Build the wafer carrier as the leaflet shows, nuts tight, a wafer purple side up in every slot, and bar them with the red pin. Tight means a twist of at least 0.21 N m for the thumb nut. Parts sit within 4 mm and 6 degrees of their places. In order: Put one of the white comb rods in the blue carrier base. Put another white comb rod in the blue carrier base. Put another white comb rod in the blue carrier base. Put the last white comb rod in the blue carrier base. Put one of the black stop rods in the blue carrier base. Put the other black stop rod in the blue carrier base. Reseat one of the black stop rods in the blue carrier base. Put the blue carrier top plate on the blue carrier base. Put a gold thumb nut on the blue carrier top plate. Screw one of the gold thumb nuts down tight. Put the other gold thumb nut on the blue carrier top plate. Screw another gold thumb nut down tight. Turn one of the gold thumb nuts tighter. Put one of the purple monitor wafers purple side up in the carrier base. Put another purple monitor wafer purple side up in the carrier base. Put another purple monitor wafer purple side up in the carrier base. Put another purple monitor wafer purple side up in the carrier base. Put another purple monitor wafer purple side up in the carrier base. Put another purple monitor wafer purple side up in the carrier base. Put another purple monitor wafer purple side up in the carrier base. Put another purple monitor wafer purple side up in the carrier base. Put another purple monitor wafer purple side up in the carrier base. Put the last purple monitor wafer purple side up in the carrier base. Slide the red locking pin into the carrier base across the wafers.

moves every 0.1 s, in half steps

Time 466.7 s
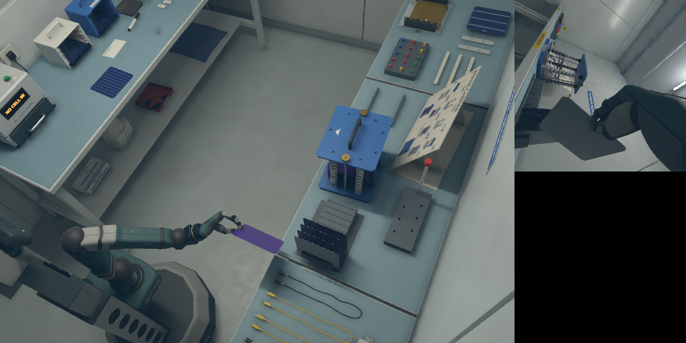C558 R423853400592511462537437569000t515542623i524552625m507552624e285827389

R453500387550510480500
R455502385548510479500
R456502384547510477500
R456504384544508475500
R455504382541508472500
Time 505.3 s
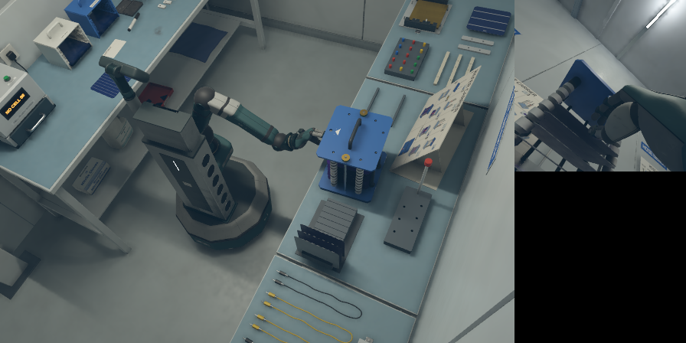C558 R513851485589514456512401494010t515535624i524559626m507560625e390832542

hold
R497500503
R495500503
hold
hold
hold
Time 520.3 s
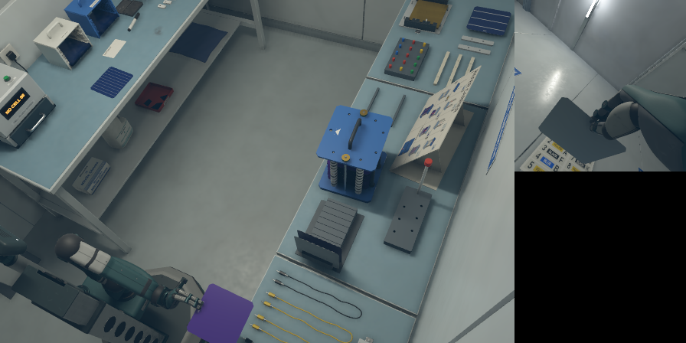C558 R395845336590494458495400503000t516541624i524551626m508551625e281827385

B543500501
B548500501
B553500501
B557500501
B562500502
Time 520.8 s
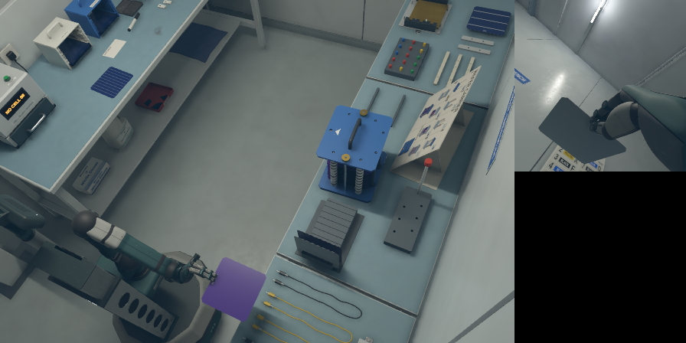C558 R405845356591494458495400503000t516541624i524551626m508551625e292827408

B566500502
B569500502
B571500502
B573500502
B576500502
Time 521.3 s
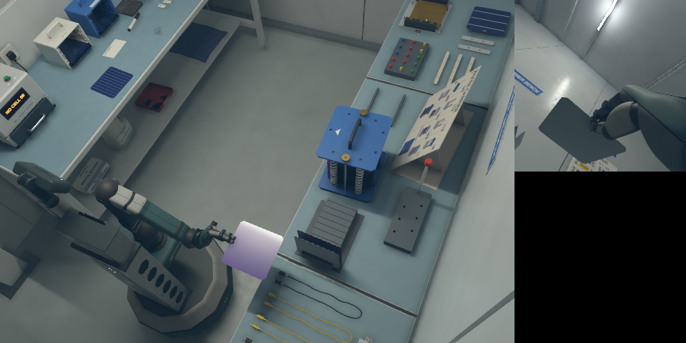C558 R422845392591494458495400503000t516541624i524551626m508551625e307827440

B577500502
B578500502
B577500501
B577500501
B576500502
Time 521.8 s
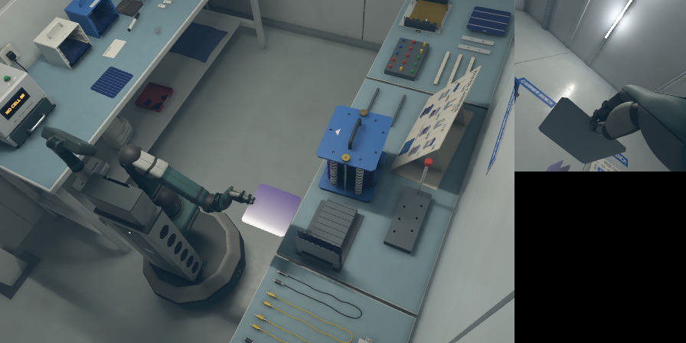C558 R439845429591494459495400503000t516541624i524551626m508551625e324827477

B575500502
B572500502
B569500502
B566500502
B563500501
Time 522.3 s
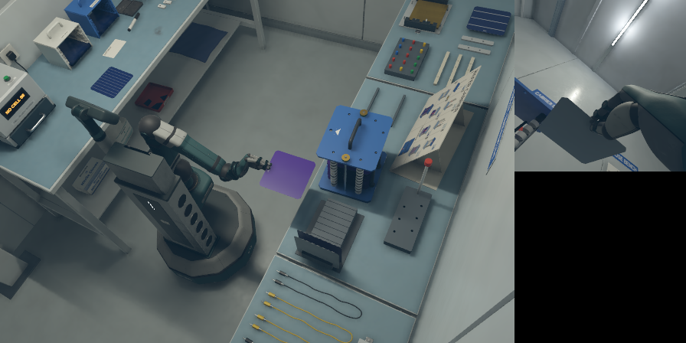C558 R454845464591494459495400503000t516541624i524551626m508551625e339827510

Rt504521491 B559500501
B554500501
B549500501
B543500501
B538500501
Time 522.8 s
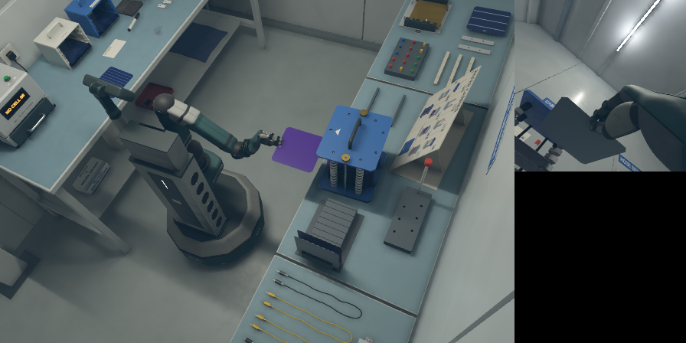C558 R465845489591494460495400503000t516541624i524551626m508551625e350827535

B532500501
B527500501
B520500501
B514500500
hold
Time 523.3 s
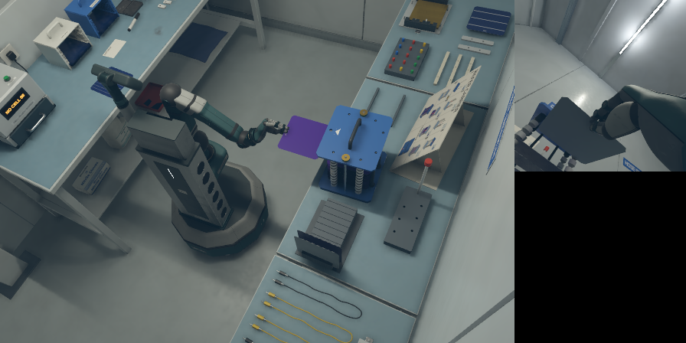C558 R471845501592494460495400503000t516541624i524551626m508551625e355827547

hold
hold
hold
hold
hold
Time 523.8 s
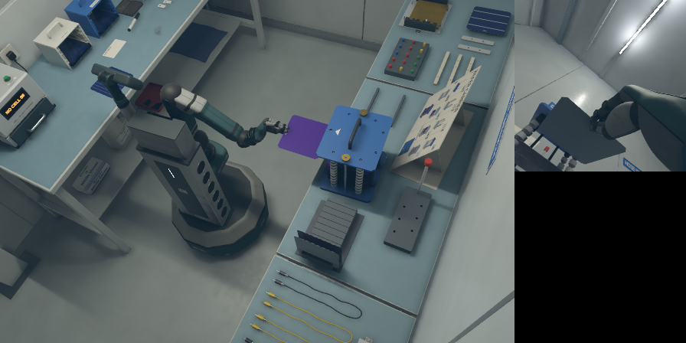C558 R471845501591494460495400503000t516541624i524551626m508551625e355827547

R506500500
R513502501
R525504498499498501500
R534504498500498503500
R539502495
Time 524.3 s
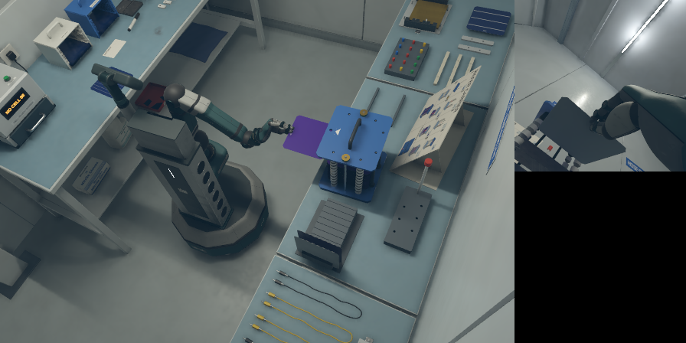C558 R476845500592495461496400503000t516541624i524551626m508551625e359827545

R538502493
R531502492
R520500496
R507500498500500500500
hold
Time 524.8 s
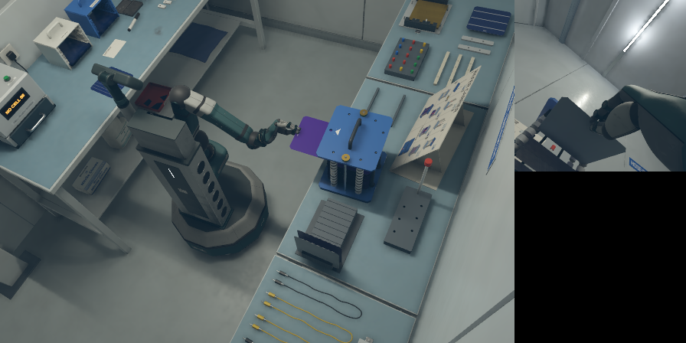C558 R482846499592495461496400503000t516541624i524551626m508551625e365827543

R500500500
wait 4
R500500503
hold
hold
hold
R505500497
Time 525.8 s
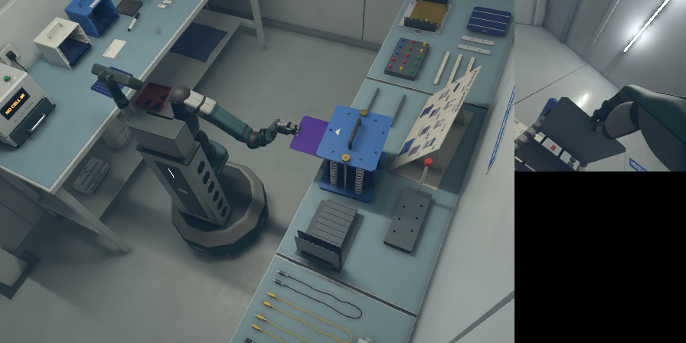C558 R482846499592495461496400503000t516541624i524551626m508551625e365827543

R512502495
R517502493
R517502493
R521502492
R526504488
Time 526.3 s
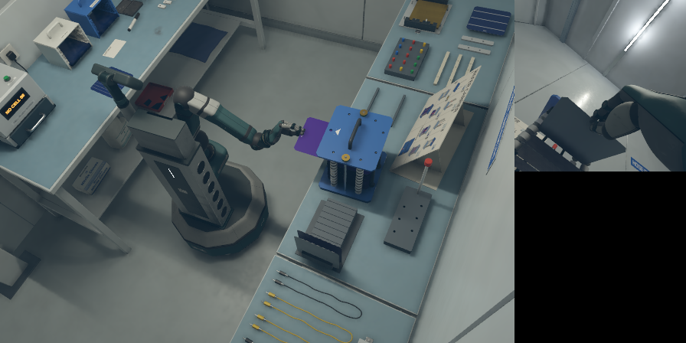C558 R487846497592495461496400503000t516541624i524551626m508551625e369828541

R530506487502500504500
R535510485502500507500
R539510483502502510500
R544512483502502513500
R544506483502502513500
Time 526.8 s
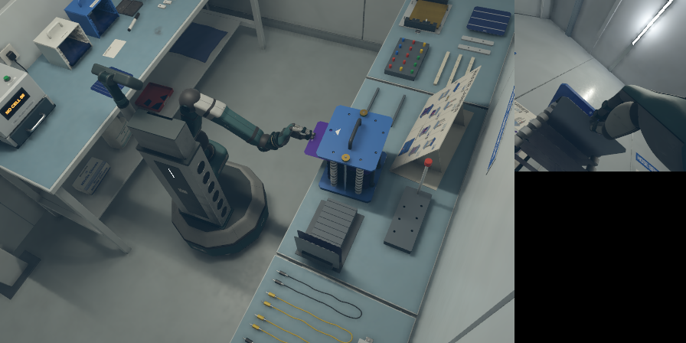C558 R497849493592503460504400501000t516541624i524551626m508551625e376829539

R543504482504500511500
R540502482505500510500
R536502484503500508500
R528500487502500507500
R519500490503500505500
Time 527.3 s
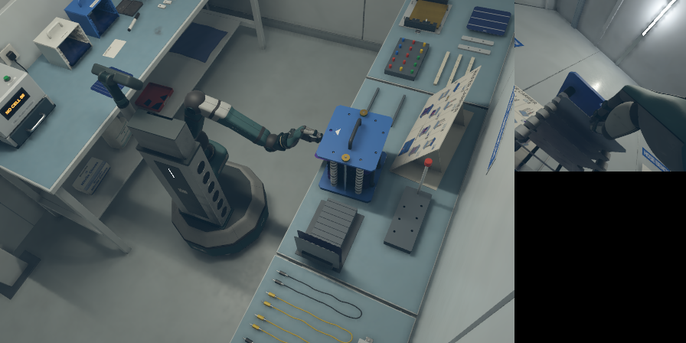C558 R506850489591511460511401498000t517541624i524551626m508551625e381831537

R512500495502500504500
R508498497
R504500498
hold
hold
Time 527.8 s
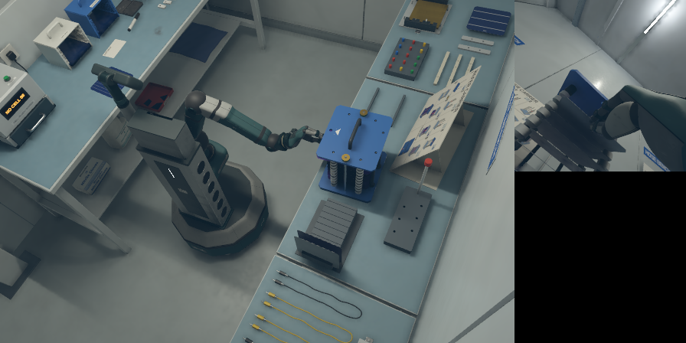C558 R507849488591512460512401498000t517541624i524551626m508551625e382831536

R505502497503500503500
R508502494
R512500492m498491496
R512500492501500501500
R512500492
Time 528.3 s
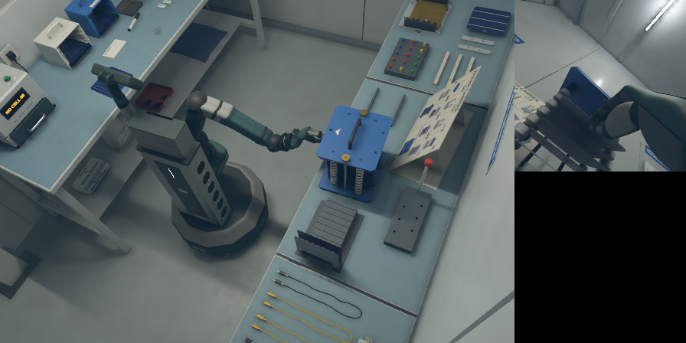C558 R509849487591514461513401496000t517541624i524551626m507551625e383831536

R509500492
R509500492
R507500495
R505502497
hold
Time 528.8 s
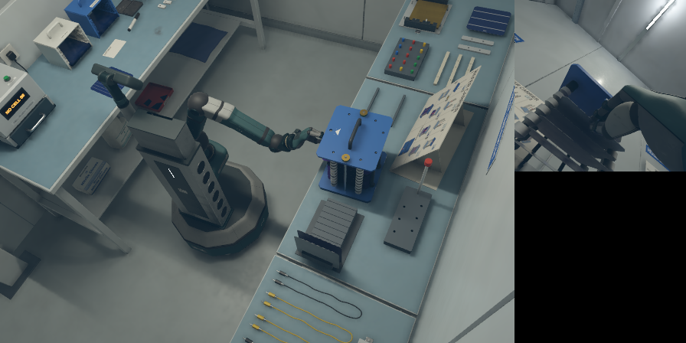C558 R511849486591514461513401496000t517541624i524551626m507551625e385832535

hold
Rt502516494i498492497m499493497
R501500499501500499500t501506498i499497499m499498499
Rt500499500i500501500m500501500
R500500500t500497500i500504500m500503500
R500500500503500500500t500495500i501508501m500505500
R499498501t499493499i500510500m500508499
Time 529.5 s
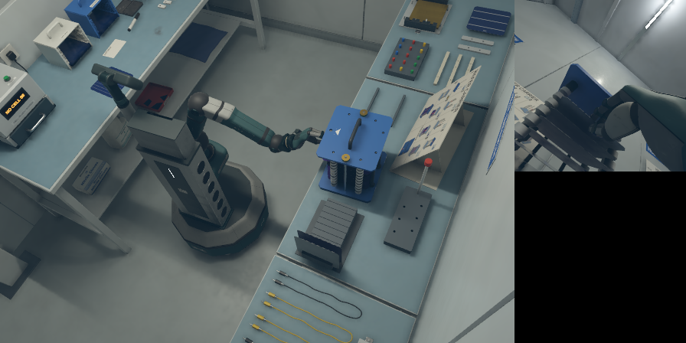C558 R511849486591514462513401495005t516536624i525557626m507556625e385832535

R492498503t499497500i499505499m500506500
R483498507500500500500i499501499m500503500
R482494508
R482488508
R492486506i500499500m499499500
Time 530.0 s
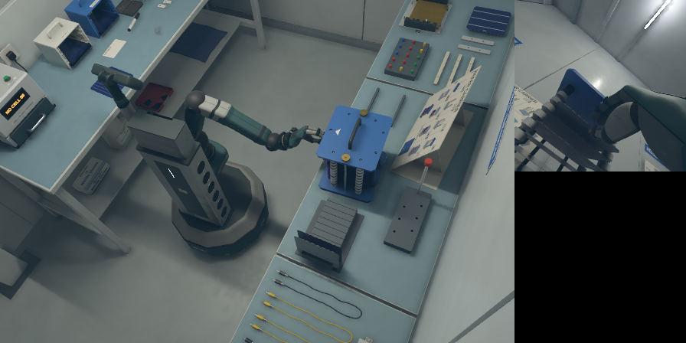C558 R507848487591514462513401495011t516534624i524560626m507560625e381831536

R502486504
R513490498
R518496495
R521500492
R517502493
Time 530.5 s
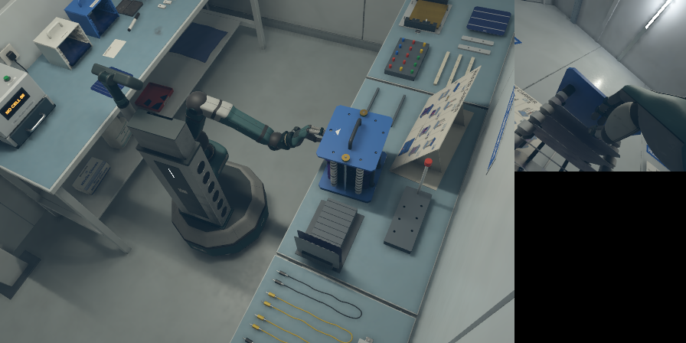C558 R511846487591514462513401495010t515534624i524559625m506559625e383831536

R514500493
R510500495
R508500497
R507500498
hold
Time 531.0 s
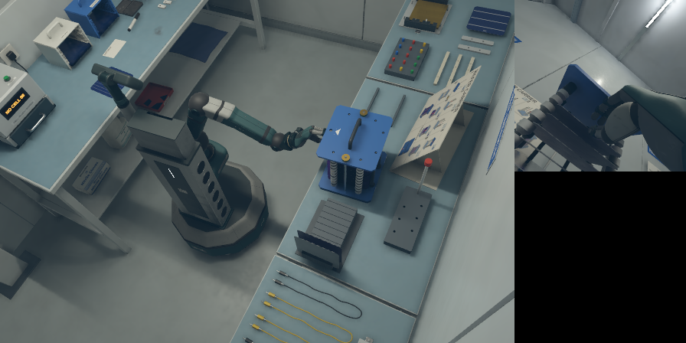C558 R514846485591514462513401495010t515534624i524559625m506559625e385832535

R500500500
R496500502
R493500502
hold
hold
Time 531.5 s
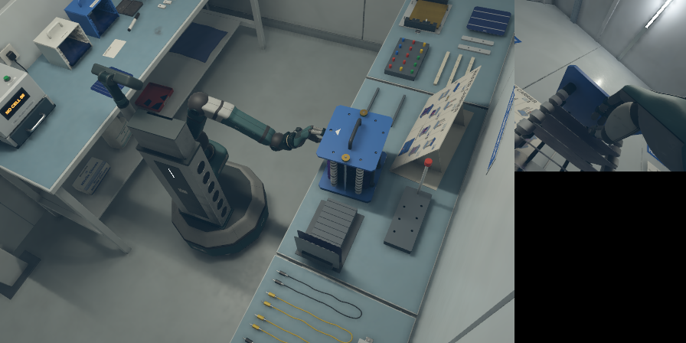C558 R513846486591514462513401495010t515534624i524559625m506559625e385832535

hold
R489500506
R475500513
R464498519500500500500
R467500525497500503500
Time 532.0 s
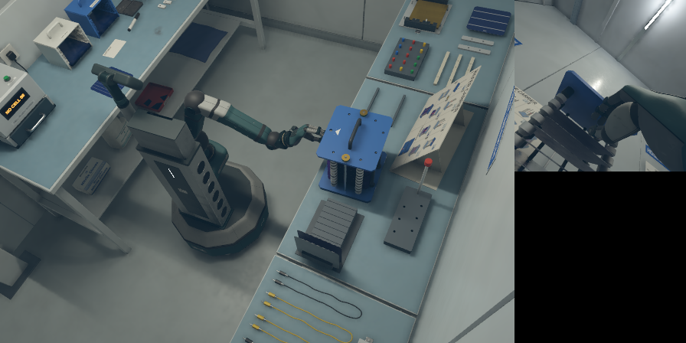C558 R507846488591514462513401495010t515534624i524559625m506559625e381831537

R487508545488500511500
R512514564480500517500
R531520583470500522500
R538522595463498526500
R543524602461498526500
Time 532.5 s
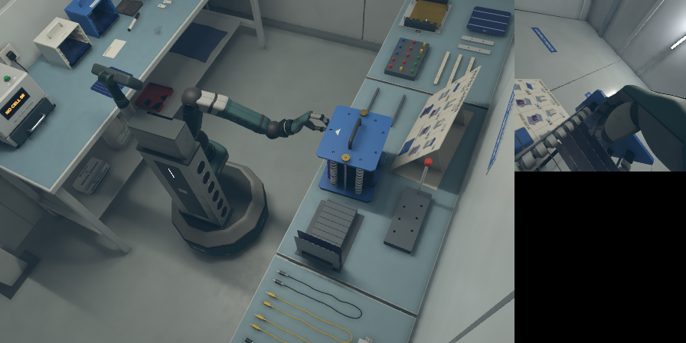C558 R512851507588521458530406518010t515534624i524559625m506559625e378829540

R545524604459496525500
R545526604459496525500
R543524605458494524500
R542526607455494521500
R542526607453492520500
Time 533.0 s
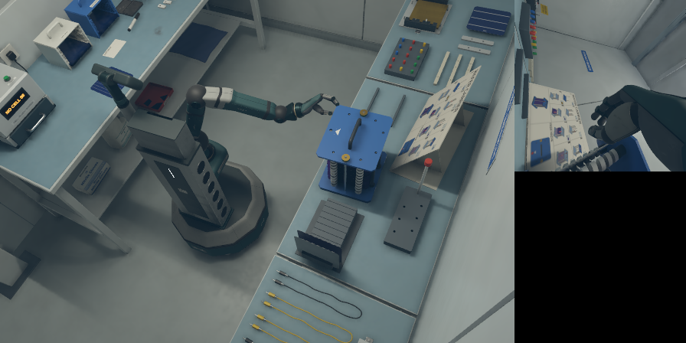C558 R524858532585521453547428552010t515534624i524559625m506559625e382830544

R542528607453492517500
R543526605451490516500
R543528605451490513500
R540528605451488513500
R540528605450488512500
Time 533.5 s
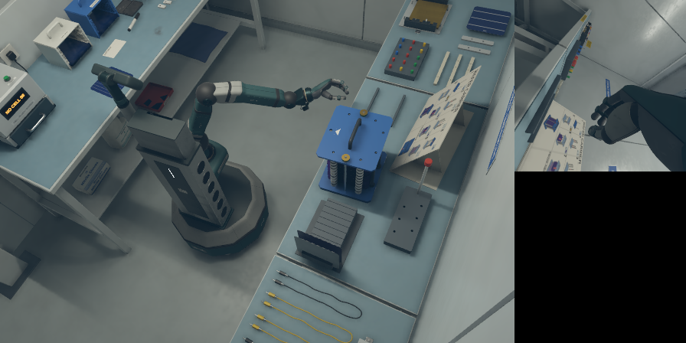C558 R535864557587512452549464580010t515534624i524559625m506559625e391834549

R540526602450488509500
R539526598454488507500
R535524590458488505500
R528518568469490505500
R520512544482494503500
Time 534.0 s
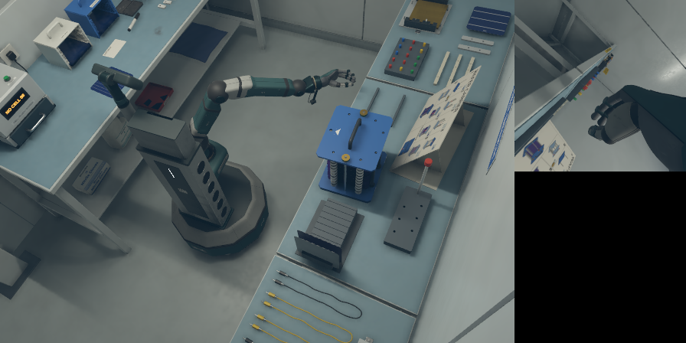C558 R544870578591501458542498591010t515534624i524559625m506559625e402840555

R509504524
R502502510497498500500
hold
R499500501
hold
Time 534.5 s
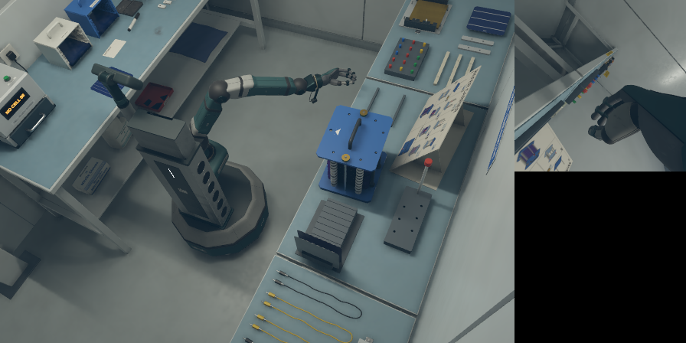C558 R545870580591500459541500591010t515534624i524559625m506559625e403840556

hold
B499500500
B495500500
B488500500
B481500500
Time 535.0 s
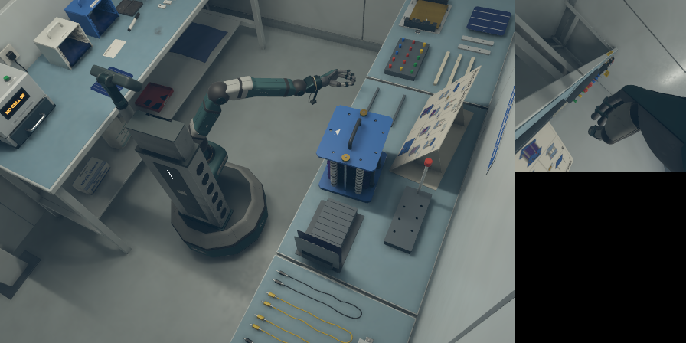C558 R544870577591500459541500591010t515534624i524559625m506559625e402840554

B474500499
B468500498
B462500498
B457500498
B451500498
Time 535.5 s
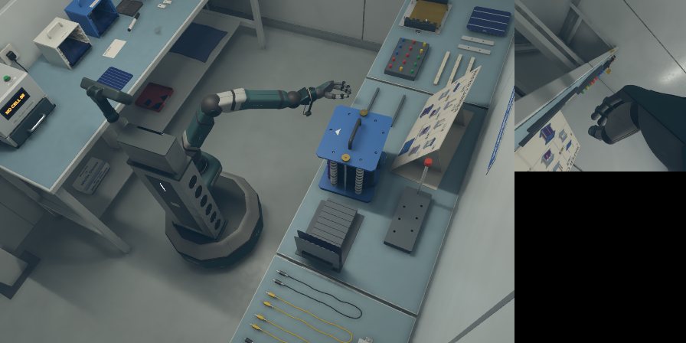C558 R536870559591500459541500591010t515534624i524559625m506559625e395840538

B446500497
B441500497
B437500497
B433500497
B431500497
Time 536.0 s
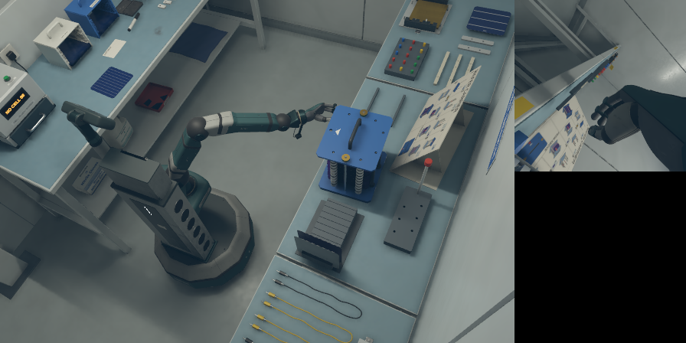C558 R523870528591500458542500591010t515534624i524559625m506559625e383840510

B428500497
B426500497
B424500497
B423500497
B422500497
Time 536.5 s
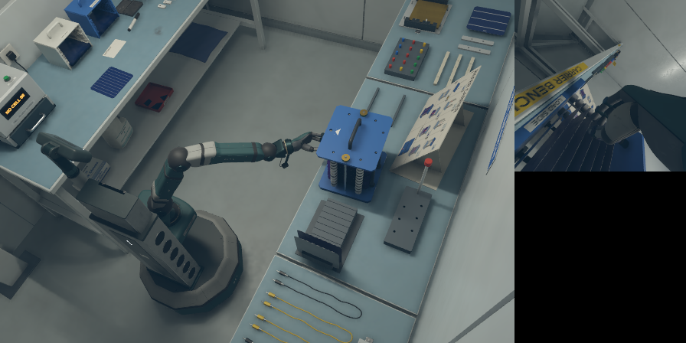C558 R507870491590500457543500590010t515534624i524559625m506559625e367840474

B423501496
B425501496
B426500498
B427500500
B430500498
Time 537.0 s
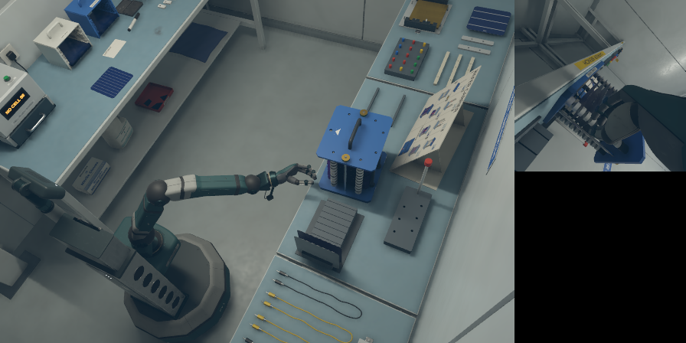C558 R493870458590500456544500590010t515534624i524559625m506559625e350840439

B434500497
B437500497
B440500497
B445500497
B451500498
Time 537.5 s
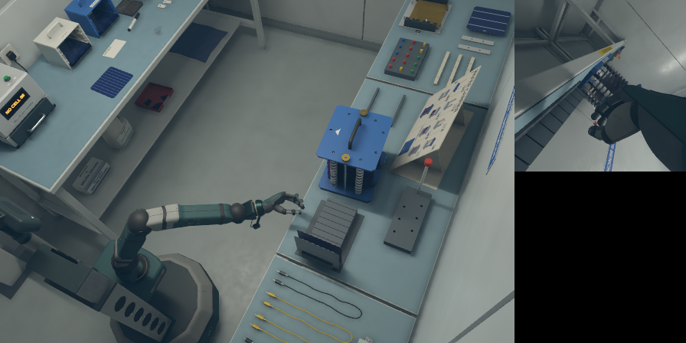C558 R478870424589500455545500589010t515534624i524559625m506559625e336840409

B456500498
B462500499
B467500499
B474500499
B480500499
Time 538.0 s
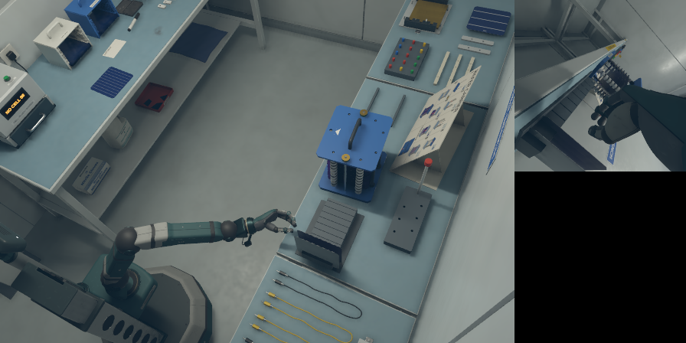C558 R470870408589500455545500589010t515534624i524559625m506559625e328840392

B487500500
B493500500
hold
hold
hold
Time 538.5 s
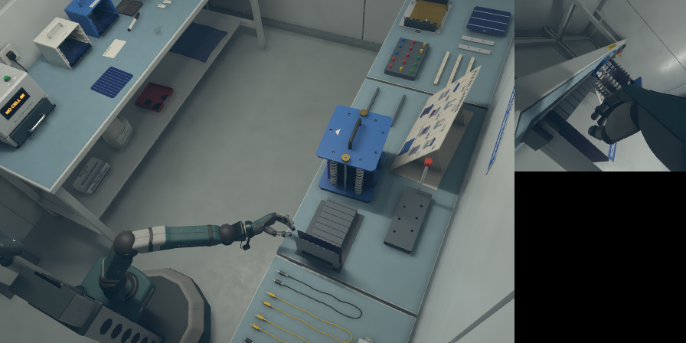C558 R469870405589500455545500589010t515534624i524559625m506559625e326840388

R505500491500502500500
R514500481
R527502473500504500500
R535500470500506500500
R534502474
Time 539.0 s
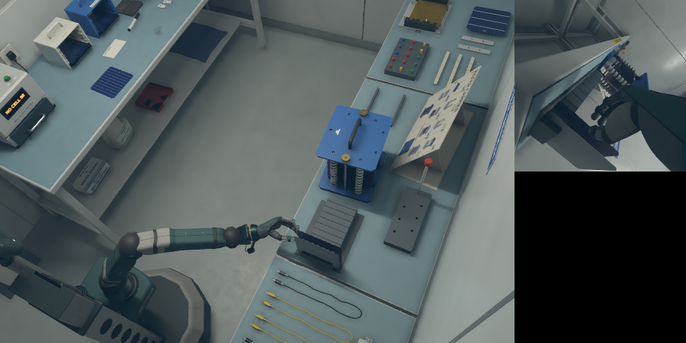C558 R475870399587500452548500587010t515534624i524559625m506559625e330843388

R524500482500504500500
R512500492
hold
R501500499
Rt500505500i500495500m500495500
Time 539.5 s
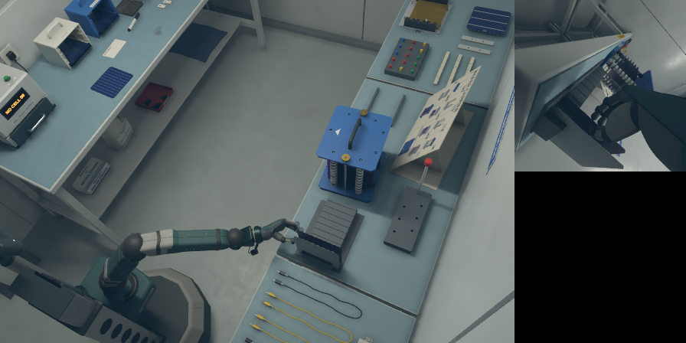C558 R477870397587500451549500587010t515535624i524559626m506559625e333845387

hold
Rt500505500i499494500m500495500
Rt500504500i499494500m500495500
Rt500504500
Rt500507497i499496498m500497498
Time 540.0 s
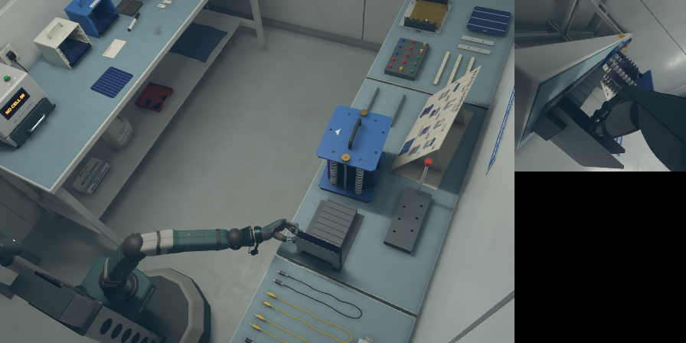C558 R477870397587500451549500587000t515539625i524552626m506552626e333845387

Rt501516493i498493496m500495496
Rt502522490i497491495m499492495
Rt502520491m499492495
Ri498489496m499491496
hold
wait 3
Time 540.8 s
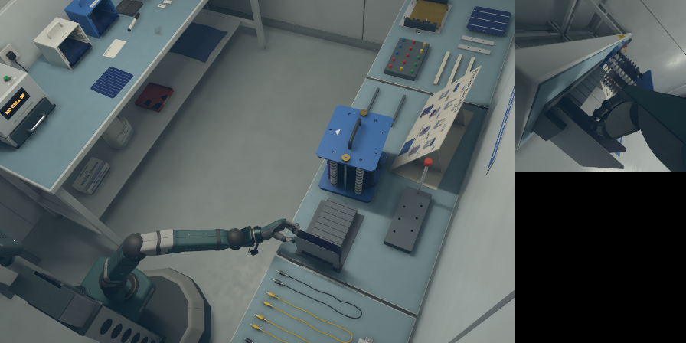C558 R477870398587500451549500587000t515542624i525552625m506552625e333845387

R500484497
R500468497
R499452499
R493446502
R471452512500498500500
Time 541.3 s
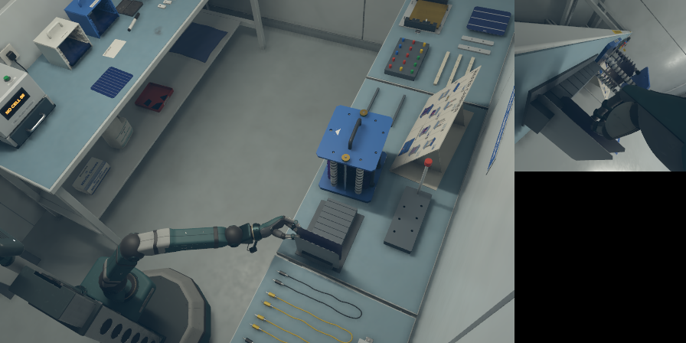C558 R477862398587500451549500587000t515542624i525552626m506552625e331843387

R445468523500496500500
R420482533500494500500
R403488540500492500500
R395492543500490500500
R395494543500490500500
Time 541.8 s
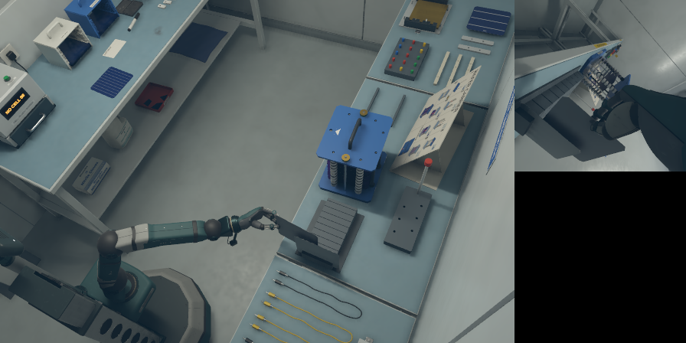C558 R459857406590500456544500590000t515542624i525551625m506552625e312833387

R401496543500490500500
R409496537500490500500
R428496521506494500500
R443494501514498499500
R453490466529504494500
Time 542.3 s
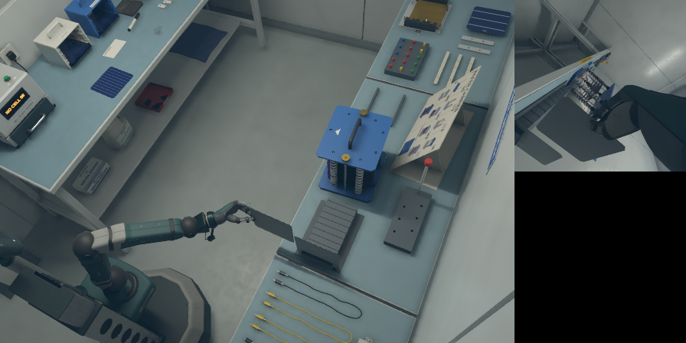C558 R435855414593501463537496593000t515542624i525551625m506552625e294828384

R452484433546508490500
R452482412554510487500
R451482401557512487500
R452480394557512484500
R454480392556510482500
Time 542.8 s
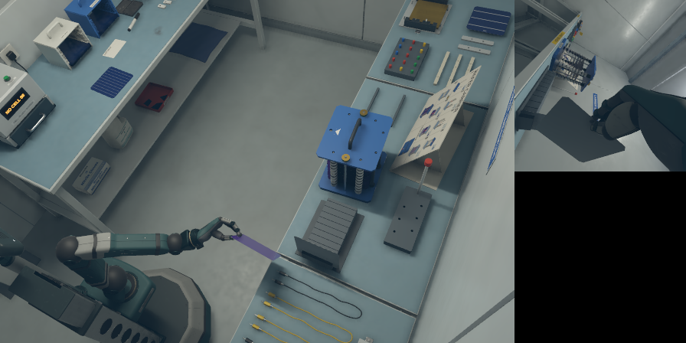C558 R422851393590509458541451577000t515542624i525551625m506552625e281827380

R454482392553510480500
R454482389551508478500
R454482389548508476500
R452482388547508475500t503519492i496490495m499491494
R451482390544506472500
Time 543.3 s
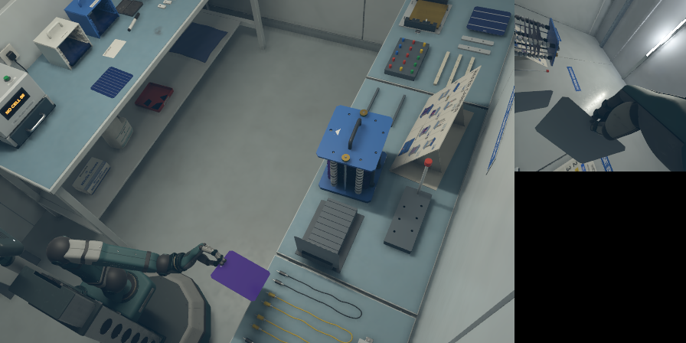C558 R410847367590510457531416544000t515542624i524551625m506552625e272827381

R449482388542506471500
R451482390539504468500
R449482388536504468500
R450484394533502468500
R450486400527502470500
